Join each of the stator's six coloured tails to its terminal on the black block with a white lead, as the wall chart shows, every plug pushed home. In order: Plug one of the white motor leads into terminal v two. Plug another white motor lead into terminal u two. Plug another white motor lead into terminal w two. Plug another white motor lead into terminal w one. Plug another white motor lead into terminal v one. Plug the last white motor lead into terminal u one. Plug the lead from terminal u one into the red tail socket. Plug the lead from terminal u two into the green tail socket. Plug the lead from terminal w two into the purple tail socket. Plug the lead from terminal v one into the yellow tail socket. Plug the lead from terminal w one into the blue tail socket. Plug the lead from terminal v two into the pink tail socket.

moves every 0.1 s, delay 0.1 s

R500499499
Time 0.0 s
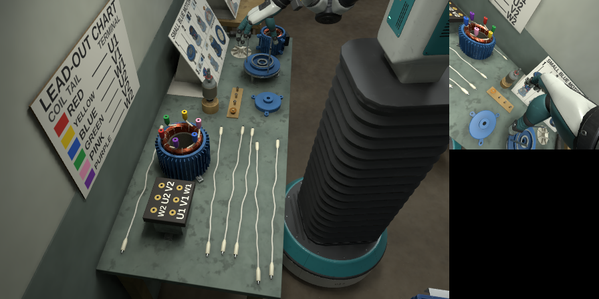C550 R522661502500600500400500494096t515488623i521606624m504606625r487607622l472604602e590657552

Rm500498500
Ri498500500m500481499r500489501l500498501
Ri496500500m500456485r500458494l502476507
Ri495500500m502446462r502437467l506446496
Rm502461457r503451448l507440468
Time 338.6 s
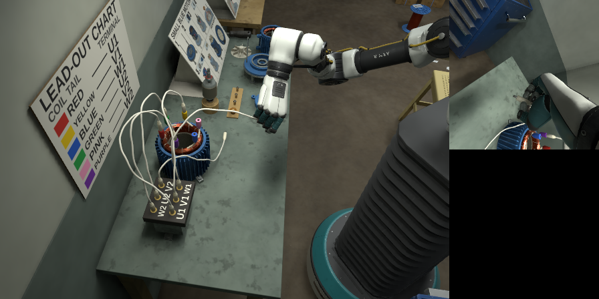C550 R521668414466594497505498400001t518534606i519556608m507545563r490543556l478542551e582670479

R485471508501498513500
R484472508501499512500
R483472507501499512500
R482472507501499512500
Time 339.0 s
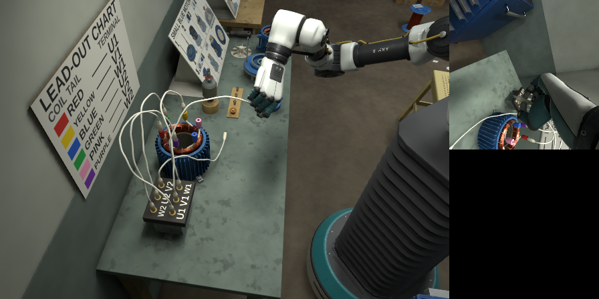C550 R514657417451587497508501400001t518534606i519556608m507545563r490543556l478542551e579664482

R481473507500500512500
R480474507499500511500
R478476506497499511500
R477477505497498511500
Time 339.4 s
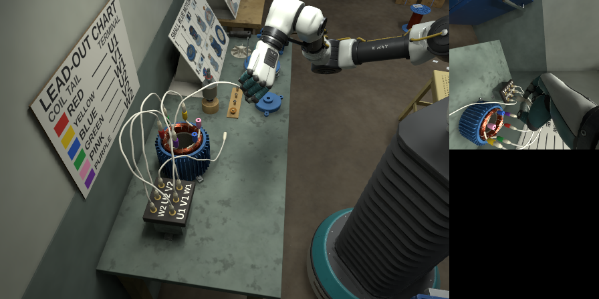C550 R506646420438578496508502400001t518534606i519556608m507545563r490543556l478542551e576660481

R476479504496498511500
R475480503495497510500
R473483501494497510500
R472485500494497511500
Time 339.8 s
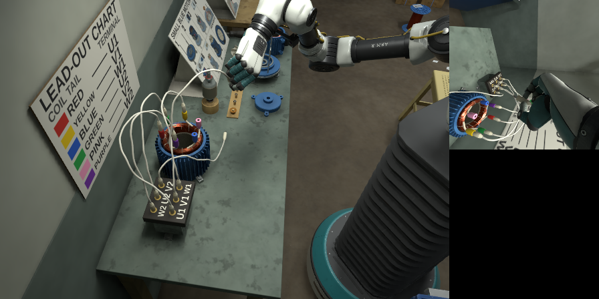C550 R495638422428568490511498401001t517534606i519556608m507545563r490543556l478542551e574657480

R472489498494498513500t502507497i502493496m500500499
R472492498493499514500
R472498497494500514500i501493496
R471504497494501514500t501508496i501491495
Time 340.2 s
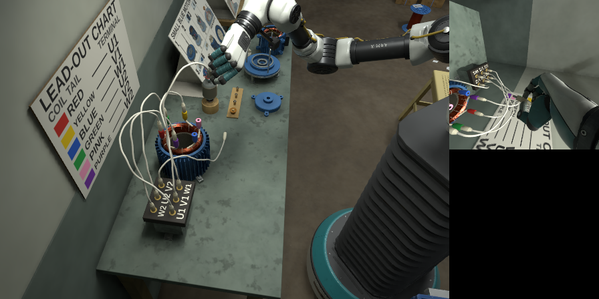C550 R483633422418555482515491402001t518534606i520556608m507545563r490543556l478542551e572657477

R474512495496502514500t501510495i501490494
R478519495498503514500t502511495i502489494
R484525494499504513500t502513494i502488493
R490529494501503512500t502509496i502492495
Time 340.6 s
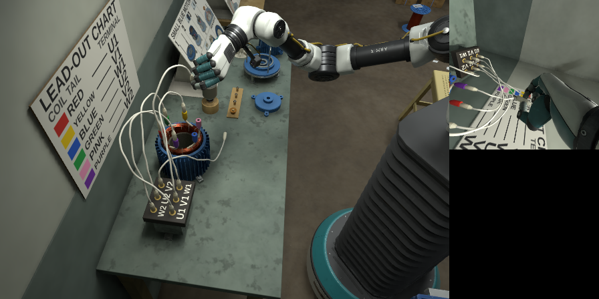C550 R471638420409538481515489402001t518535606i519555608m507545562r490543556l478542551e573663473

R495532495502502510500t501506498i501494497
R498533496503501509500t501506497
R501533497503501507500
R504532496503500506500i500494496
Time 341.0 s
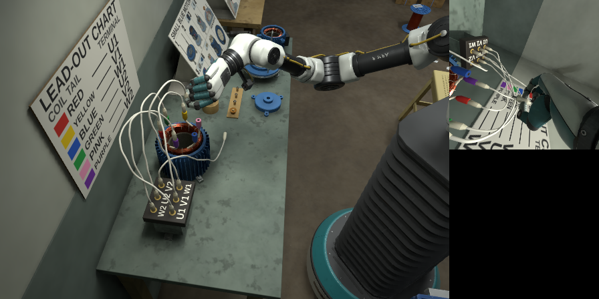C550 R468648419405526485514492401001t518534606i520555608m507545562r490543556l478542551e578670472

R507530496503498504500
R508527496503498503500
R508522497503498502500
R507517498502498501500
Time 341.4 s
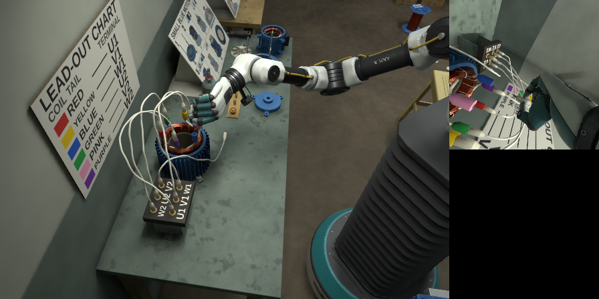C550 R469662417403519485515498401001t518534606i519556608m507545562r490543556l478542551e583676472

R505510499
R503506499501499500500
R502501499
hold
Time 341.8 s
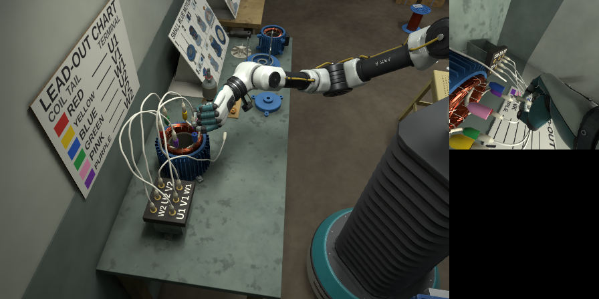C550 R471668417403519483517500401001t518534606i519556608m507545562r490543556l478542551e585677473

hold
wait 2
R502499499
R502500500
R502502500
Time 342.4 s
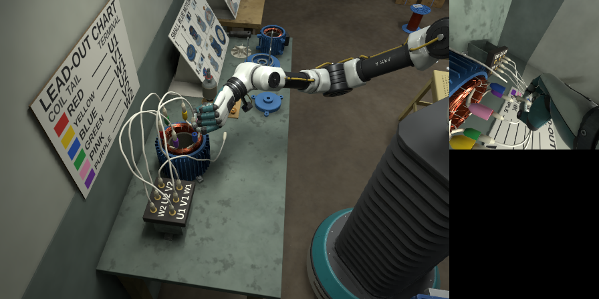C550 R471669417403519483517500402001t518534606i519556608m507545562r490543556l478542551e585677473

R501503500501500500500
R501504500
R501505500501500499500
R502505500
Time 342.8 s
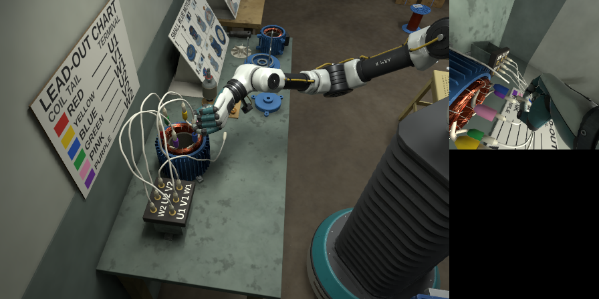C550 R471671417403519483517501402001t518534606i519556608m507545562r490543556l478542551e586678473

R502504500
R502502500
R502501500
hold
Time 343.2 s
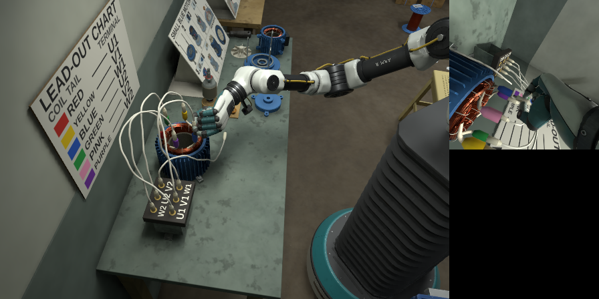C550 R471673417404520483517501402001t518534606i519556608m507545562r490543556l478542551e586678473

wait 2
R502499498t501509496i501492496
R502500497
R502501497
R501501498i502492495
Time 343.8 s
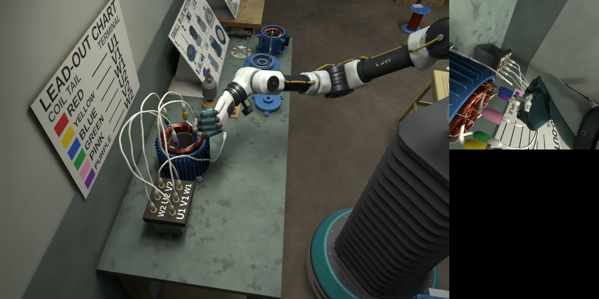C550 R471674417404520483517501402001t518535606i519556608m507545562r490543556l478542551e587679473

R501502499
R502503499
R502504499
R502505500t502511494i501490494
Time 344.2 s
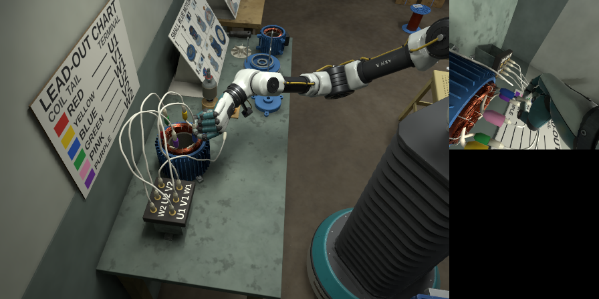C550 R471675417403520483517501402001t517535606i519555608m507545562r490543556l478542551e587679472

R501505500t503513493i502488493
R501506500t504514492i503487492
Rt504516491i503485491
Rt505518489i504484489
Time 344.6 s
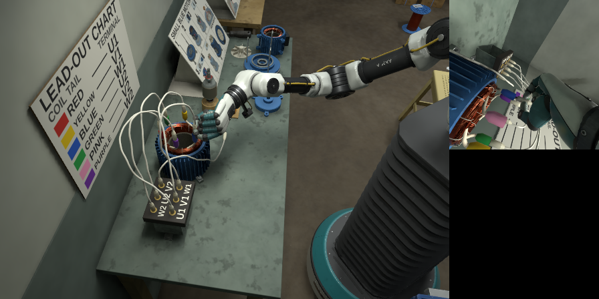C550 R471675417403519483517501402000t517535606i519555608m507545562r490543556l478542551e587679472

Rt505519489i504483489
hold
hold
R501506500t505521486i504481486
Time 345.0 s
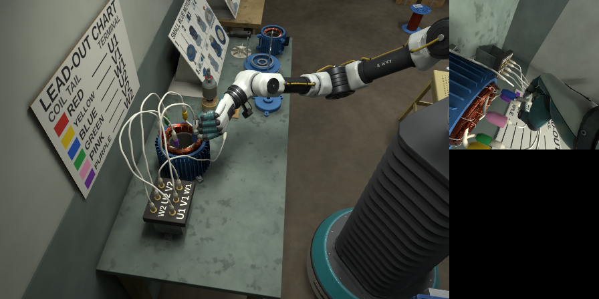C550 R471675417403519483517501402000t517535606i519555608m507545562r490543556l478542551e587679472

Rt505522486
R501508500i505480486
R501509500
R500511500
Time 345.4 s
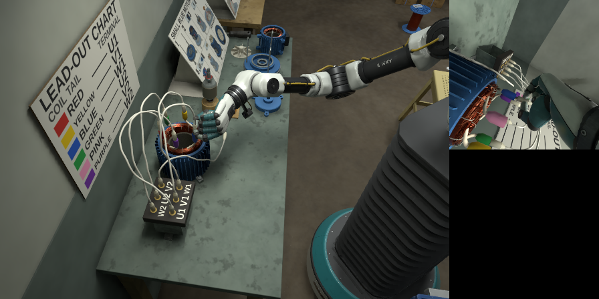C550 R471676417403519483517501402000t516536606i519555608m507545562r490543556l478542551e587679472

R500512500
R500512499
R500513499
R500514500t506521486i505480484
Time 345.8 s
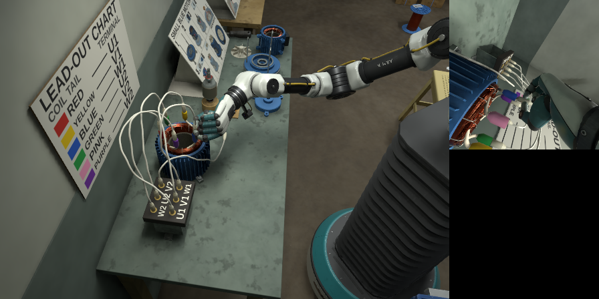C550 R471676417403519483517501402000t515536606i519555608m507545562r490543556l478542551e587679472

R500515500
R500515500
R500515500
hold
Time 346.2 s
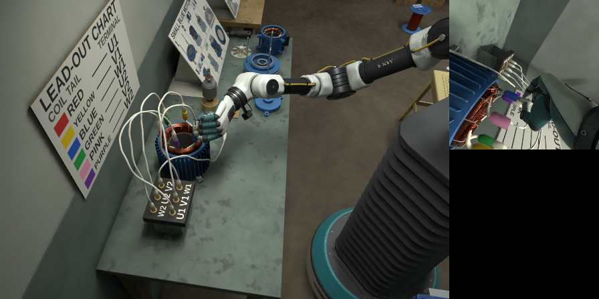C550 R471677417403518483517501402000t512536605i519556608m507545562r490543556l478542551e587680472

hold
hold
R500511500
R500508500
R500504500
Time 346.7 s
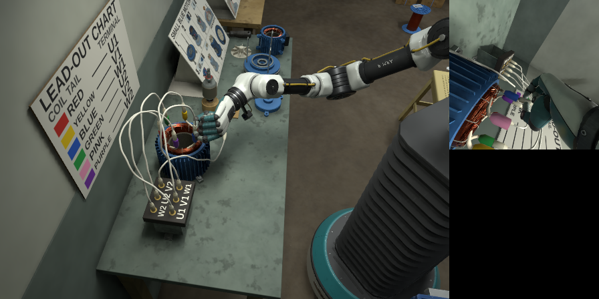C550 R471677417403519483517501402000t512537605i519556608m507545562r490543556l478542551e587680472

R500501500
R501499500
R501497499
hold
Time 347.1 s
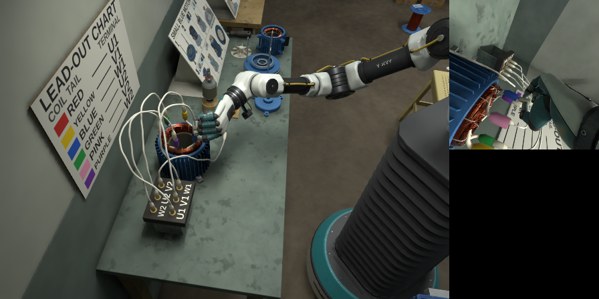C550 R471677417404520483517501402000t514536605i519555608m507545562r490543556l478542551e587679472

hold
Rt505519488i504481486
Rt504515492i503485490m500500499r500501499l500500499
Rt503510494i502489493r500501498
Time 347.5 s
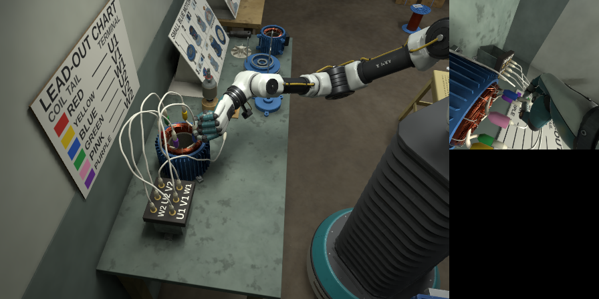C550 R471676417404520483517501402000t514536605i519555608m507545562r490543556l478542551e587679472

Rt504509495i502490494r500500499
Rl501500500
Rt503511494i499488492m500500501l501500501
Rt502513493i497487491r500500501
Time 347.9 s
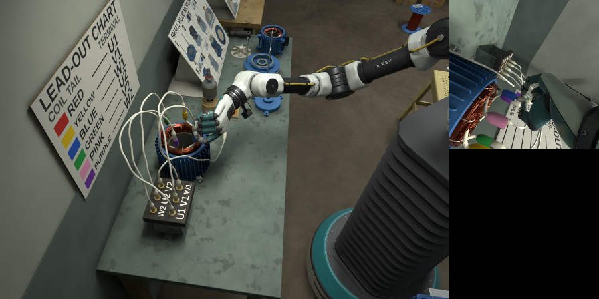C550 R471676416403520483517501402000t516535606i524556609m507545561r490543555l478542550e587679472

R502500501t503514492i498486490
Rt505516491i502484489
Rt505517490i503483488
Rt505519489i503481487
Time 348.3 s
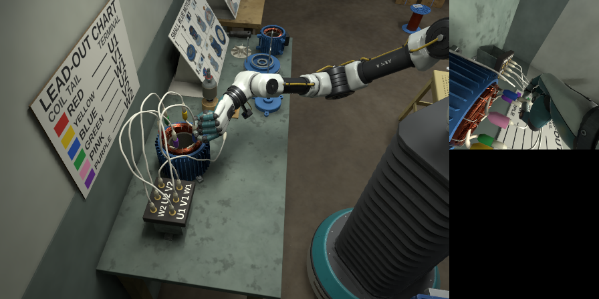C550 R471676417404520483517501402000t514536605i519556608m507545562r490543556l478542551e587679472

R502498500498500499500t505515491i503484489
R501499500495500498500t504511494i502488493m500500499r499500499l500500499
R501499501493500498500
R501500502493500498500t504514493i502486491
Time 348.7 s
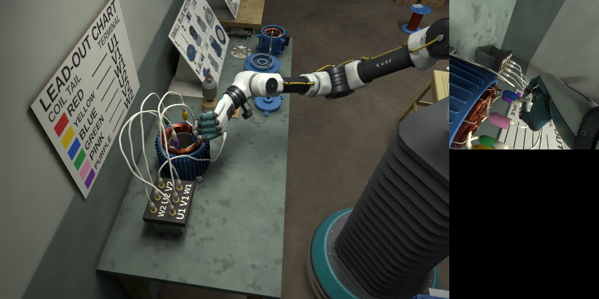C550 R471676417404521482517496402000t514536605i520555608m507545562r490543556l478542550e587679473

R501500502495500499500t504516491i501484489m500500501l500500501
Rt505518489i502482487
Rt506520488i504480486
Rt506520487i504480485
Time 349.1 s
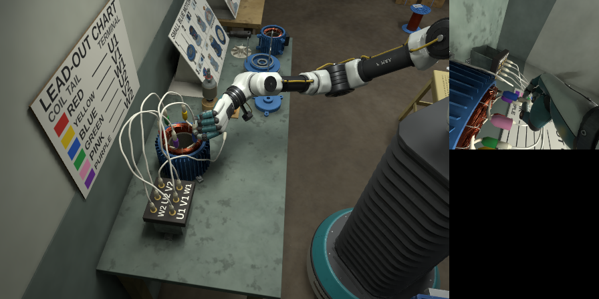C550 R471677417404521481517490402000t514536605i519556608m507545562r489543555l477542551e587678474

hold
R501500499t506521486i505479484
R501501499
R501503499
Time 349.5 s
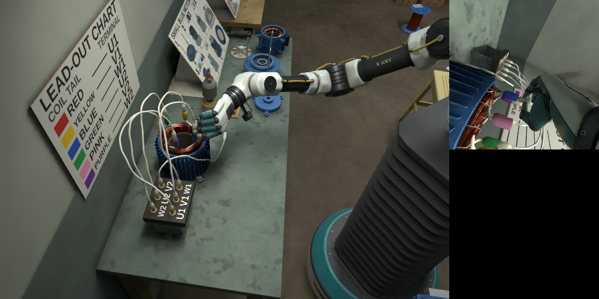C550 R471677417404521481517490402000t513536605i519556608m507545563r489543555l477542551e587678474

R501504499
R501505500
R500506500
R500507500
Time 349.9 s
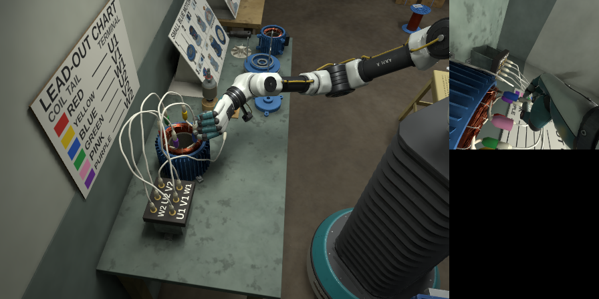C550 R471677417404521481517490402000t512537605i519556608m507545563r489543555l477542551e587679474

R500508500
R500509500
R500508500
R500508500
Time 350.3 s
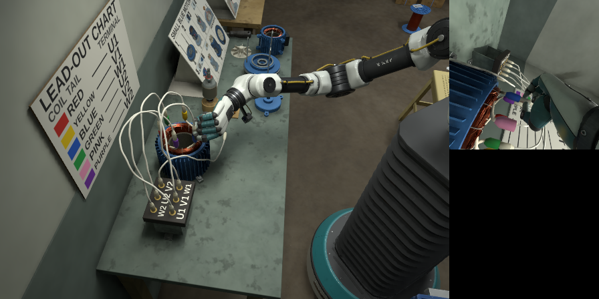C550 R471678417404521481517490402000t512537605i519556608m507545563r489543555l477542551e587679474

hold
R500509500
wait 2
R501510500
R501511500
hold
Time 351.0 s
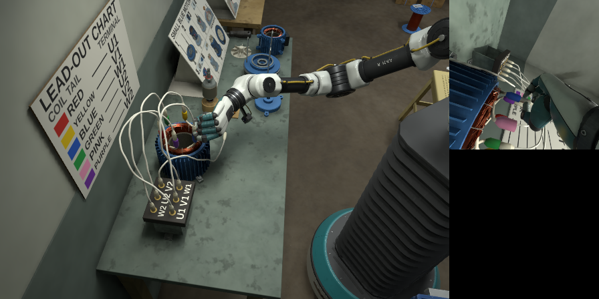C550 R471678417404520481517490402000t512537605i519556608m507545563r489543555l477542551e587679474

hold
R501508500
R501504500
R502501500
R502497500
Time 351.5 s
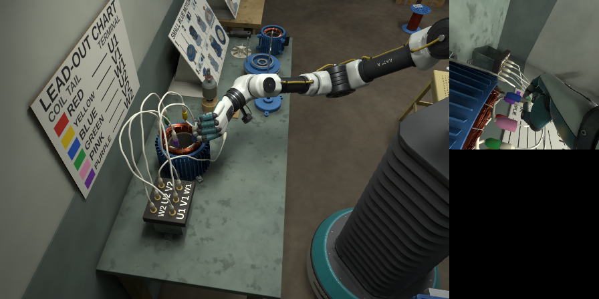C550 R471679417404521481517490402000t511537605i519556608m507545563r489543555l477542551e587679474

R503495500
R503493500
R503493500
hold
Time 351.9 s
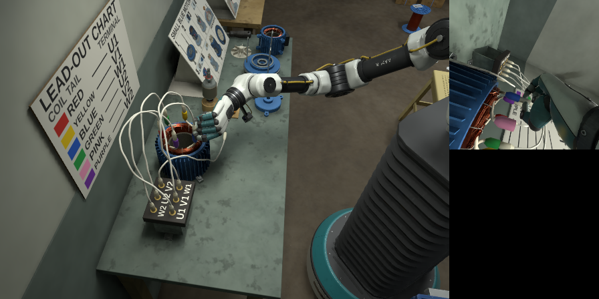C550 R471678417404522481517490402000t513537605i519556608m507545563r489543555l477542551e587679474

hold
hold
Rt506520487i505480485
R502495500t505517489i504482487
